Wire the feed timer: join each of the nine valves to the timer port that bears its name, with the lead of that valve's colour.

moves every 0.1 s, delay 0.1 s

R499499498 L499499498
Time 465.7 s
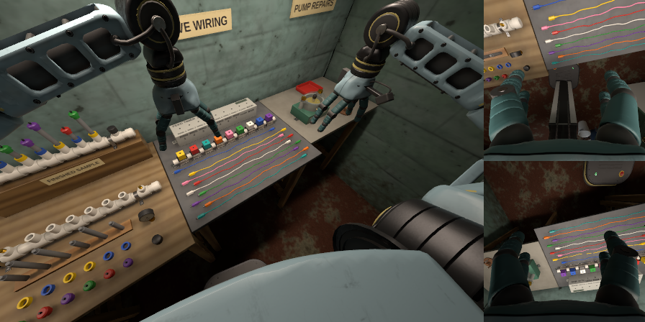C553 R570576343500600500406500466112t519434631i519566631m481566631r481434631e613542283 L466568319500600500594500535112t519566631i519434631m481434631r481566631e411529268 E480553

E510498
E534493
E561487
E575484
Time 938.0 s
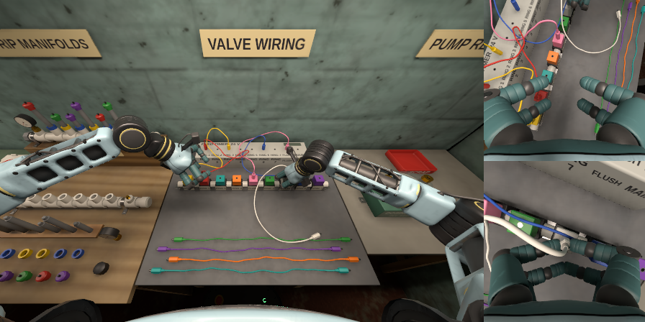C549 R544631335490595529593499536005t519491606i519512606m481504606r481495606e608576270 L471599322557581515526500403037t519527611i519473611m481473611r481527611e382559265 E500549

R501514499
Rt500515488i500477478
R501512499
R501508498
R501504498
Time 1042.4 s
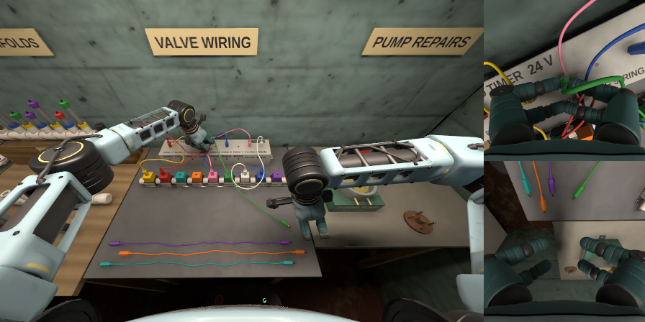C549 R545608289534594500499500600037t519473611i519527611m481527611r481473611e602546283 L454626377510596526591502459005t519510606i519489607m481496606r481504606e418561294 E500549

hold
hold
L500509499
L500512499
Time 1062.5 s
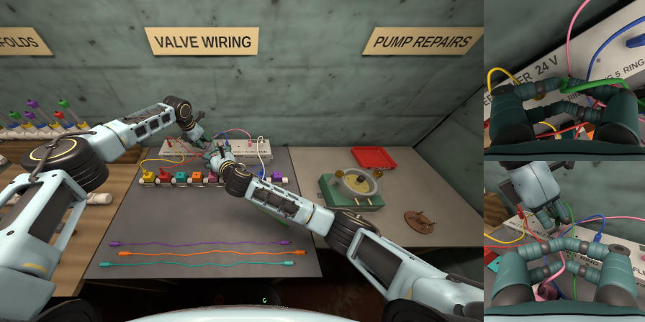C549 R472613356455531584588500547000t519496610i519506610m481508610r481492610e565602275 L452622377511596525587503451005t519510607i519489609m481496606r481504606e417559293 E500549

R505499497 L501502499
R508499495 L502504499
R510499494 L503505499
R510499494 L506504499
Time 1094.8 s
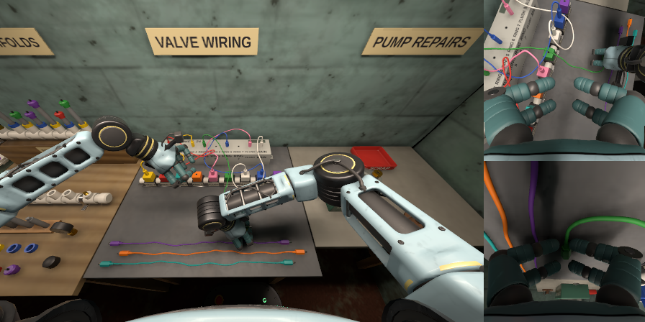C549 R502646293541590511474500597009t518488608i519512608m481512609r481488609e552571296 L460599322557581516526500404022t519519609i519481609m481481609r481519609e379566257 E500549

Rt500504501m500495500r500505500
Ri500497502m500495500r500505500
Rt500503502i500497502m500495500r500505500
Rt500505497i500491495m500490492r500510492
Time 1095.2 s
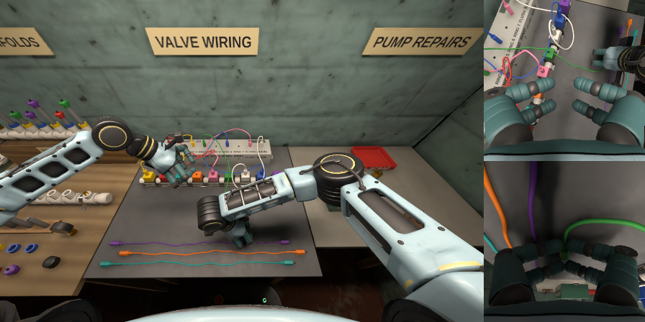C549 R502646293541590511474500597002t518492608i519509607m481507610r481493609e552571295 L460599322557581516526500404022t519519609i519481609m481481609r481519609e379566257 E500549

Rt500512491i500482485m500481481r500518482
Rt501516484i500477475m500477470r500523471
Rt501514488i500480480m500479476r500521477
Rt500513489i500481482m500480478r500520479
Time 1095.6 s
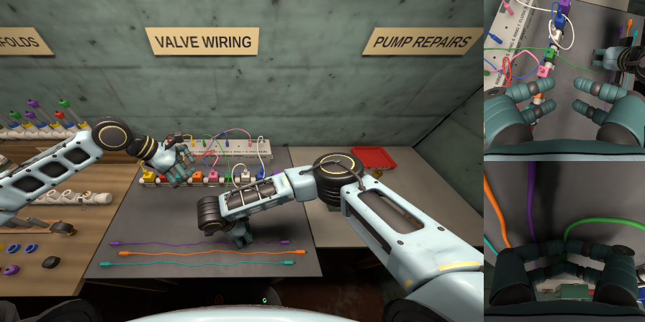C549 R503646293542590511474500597000t519494606i519507606m481504607r481495607e552571295 L461599322557581516526500404022t519519609i519481609m481481609r481519609e379566257 E500549

Ri500481481
Ri500480481r500520478
Rt500513488i500480480m500479477
Rt500514488m500479476r500521477
Ri500479479r500521476 Lt500506500i500494500m500495500r500505500
R502499499 L501499499500500499500t500509503i500491503m500492503r500508503
R502496499t500514487i500479478m500479475r500521475 L502498499501500497500
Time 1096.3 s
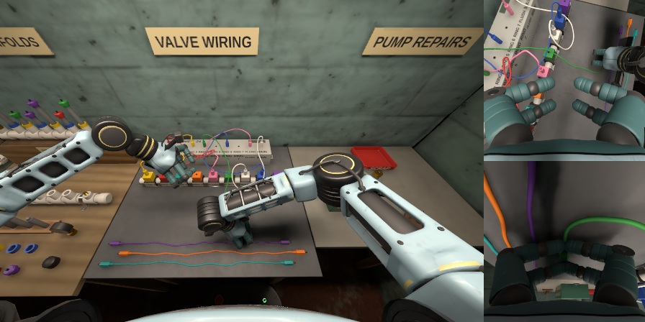C549 R503646293542590511474500597000t518494606i519507606m481504607r481496607e551571295 L461599322557581516526500404027t519522609i519479609m481479609r481521609e379566257 E500549

R501488499 L503497500501501494500t500504502m500495502r500505502
R501479499500500501500t500514487i500480478m500479476r500521477 L503496500502501492500i500498501
R500470501500500503500t500512490i500482483m500482481r500518482 L504495500503501489500
R499466504499500507500t500511492i500484486m500483484r500517485 L504494500503500487500
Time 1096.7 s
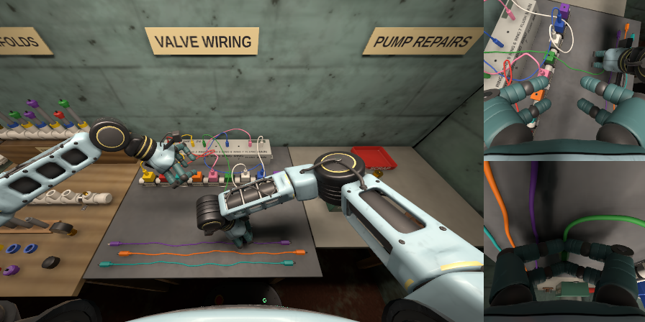C549 R503642293541590511474500597000t518493607i519507606m481504607r481495607e553569296 L461598322562577516526500403039t519527612i519473612m481473612r481527612e378566255 E500549

R499466508497501511500t500511490i500483484m500482482r500518482e523482505 L505493500503500486500
R498468511496501516500t500513488i500481481m500480479r500520479e531483504 L505492501504501485500
R498471514495501519500t500515486i500479477m500479475r500521476 L505492501504501484500
R498473515495501522500t500513488i500481480m500480478r500520479 L505492502504501483500
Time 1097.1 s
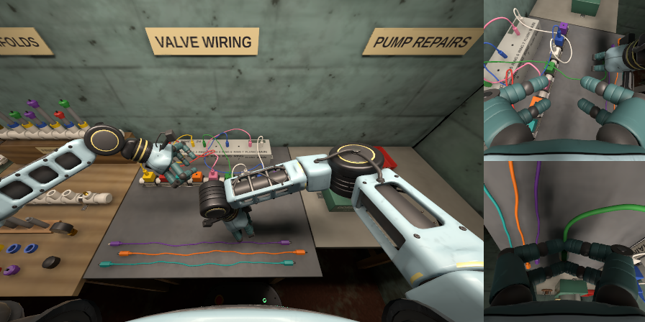C549 R502632295529595508475500597000t518493607i519507607m481504608r481495607e562564297 L463595323573565518525499403039t519527612i519473612m481473612r481527612e377566251 E500549

R498474517495501523500t500515486i500479477m500479475r500521476 L506492501504501483500
R498475517495501524500t500515485i500479476m500478474r500522475 L506493501504501484500
R497475517495501524500 L505493501504500484500
R497475517495501524500t500514487i500480479m500479477r500520478 L505493501504500484500
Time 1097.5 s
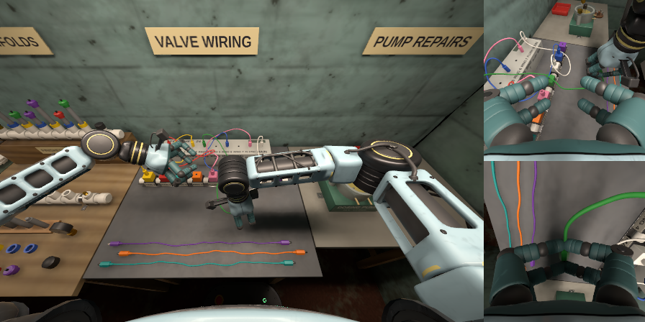C549 R500623301504600502476499597000t519493607i519506607m481504608r481496607e575563295 L464592323584550520523499403039t519527612i519473612m481473612r481527612e376567248 E500549

R497475518495501524500t500515485i500479476m500478474r500522475 L505492502504500484500
R497476517495501524500t500513488i500481480m500480478r500520479 L506493501504501483500
R498476517495501524500t500513489i500482482m500481480r500519481 L506493502504501483500
R498476517495501524500t500514487i500480479m500479477r500520478 L505493502504501483500
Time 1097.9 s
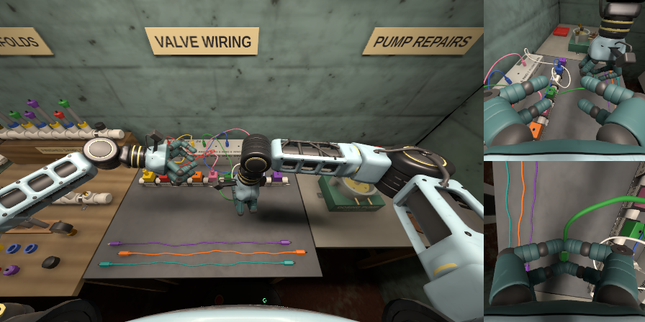C549 R498615306478597496477499597000t519493607i519506607m481504608r481496607e586564291 L466590324592533521523499403039t519527612i519473612m481473612r481527612e377570247 E500549

R498476517495501524500t500515485i500479476m500478474r500522475 L505493501504500484500
R497476517495501524500e520507487 L506493501504500484500
R497477517495501524500 L508493501504500485500e510525499
R497477517495502524500 L510493501504501486500e512528500
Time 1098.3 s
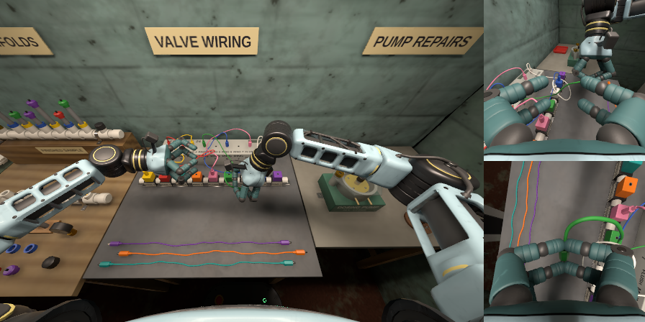C549 R496607312453588491479499598000t519494607i519506607m481504608r481496607e593567287 L468587325596515522522499402039t519527612i519473612m481473612r481527612e378576246 E500549

R497477517495502524500 L512495500503501489500e513527501
R497477517495502524500 L514496500502500491500e513525502
R497477517495501524500 L517497499502500494500e514523503
R497477517495501524500 L519498499
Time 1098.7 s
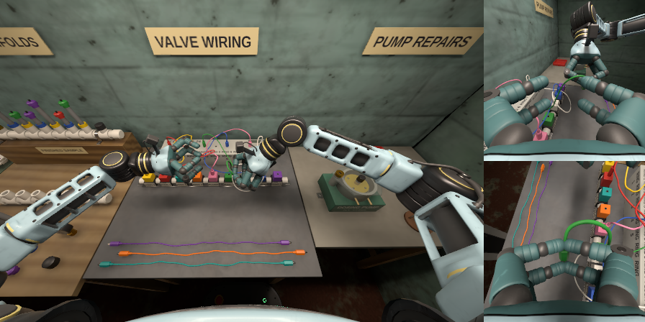C549 R494600317432572487481500598000t519494607i519506607m481504608r481496607e596571284 L471586326598502521521499402039t519527612i519473612m481473612r481527612e382584246 E500549

R497478516496501523500 L519498499
R497480515496501521500 L517499499
R497484512497501517500 L513499499
R498488508497501513500t500514487i500480479m500479477r500520478 L510499499
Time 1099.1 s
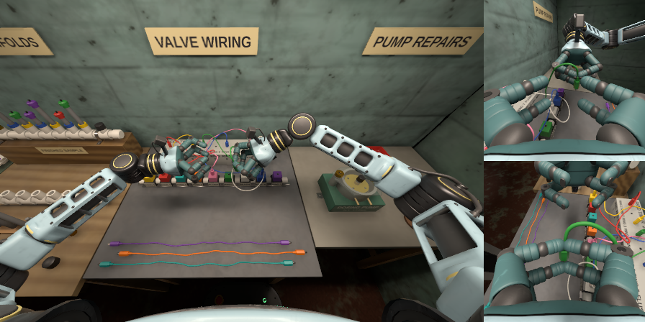C549 R492593323416552484481500598000t519494607i519506607m481504608r481496607e596576282 L477585326598500521521500402039t519527612i519473612m481473612r481527612e385587248 E500549

R499493504t500512490i500482483m500481481r500518482
Rt500511491i500484485m500483483r500517484
R500498500500500502500
hold
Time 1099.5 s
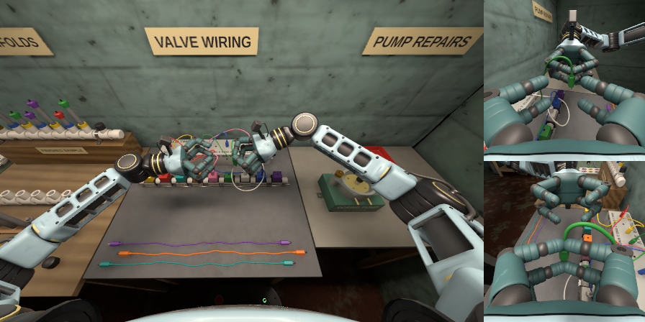C549 R492590325412545484482500598000t519493607i519507607m481505608r481495607e595577281 L479585326598500521521500402039t519527612i519473612m481473612r481527612e385588248 E500549

hold
hold
L506504499500500498500t500492497i500508497m500508497r500492497
L513508499500501496500t500494497i500509496m500509496r500491496
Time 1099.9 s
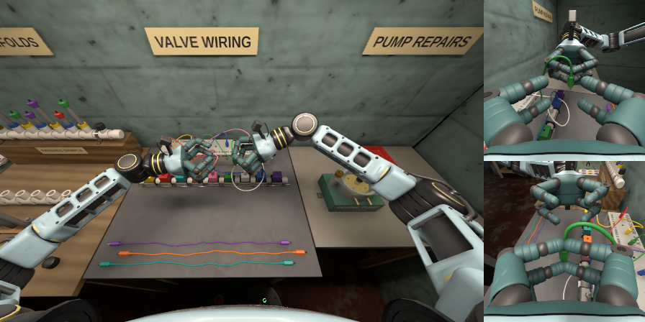C549 R492590325412544484482500598000t519493607i519507607m481505608r481495608e595577281 L479585326598500521521500402036t519526611i519474612m481474611r481526611e386588249 E500549

L523515498500501494500t500499498i500502498m500502498r500498498
L530520498500501492500t500497499i500503499m500503499r500497499
L534522498500501492500t500492496i500510495m500510495r500490495
L534521498500501493500t500496500i500503500m500503500r500497500
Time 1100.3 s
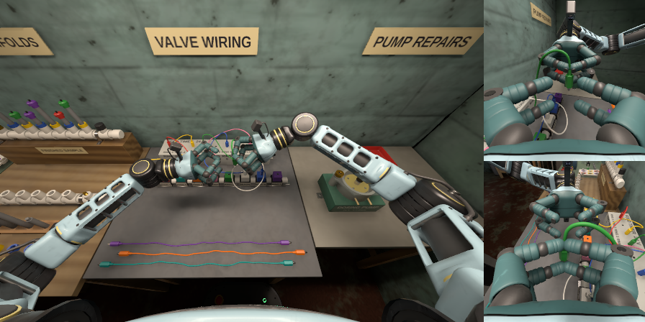C549 R492590325412544484482500598000t519493607i519507607m481505608r481495608e595577281 L487591326598492520520498402023t519520608i519480609m481480608r481519608e393596250 E500549

L530516498500500495500t500495498i500508496m500508496r500492496
L525511498t500502502i500497502m500497502r500503502
L517507498
L511504499
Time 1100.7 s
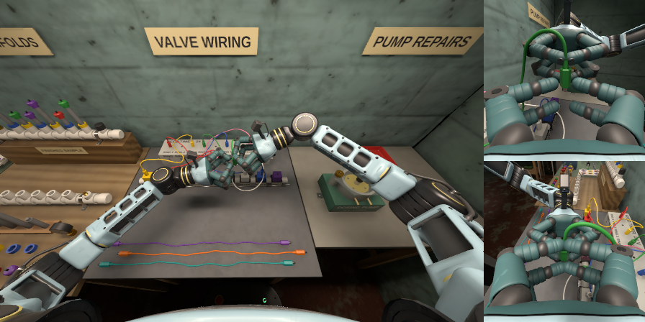C549 R492590325412544484482500598000t519493607i519507607m481505608r481495608e595577281 L496595325597488520519497402018t519518609i519483608m481483608r481517608e399602251 E500549

hold
L503500499
hold
hold
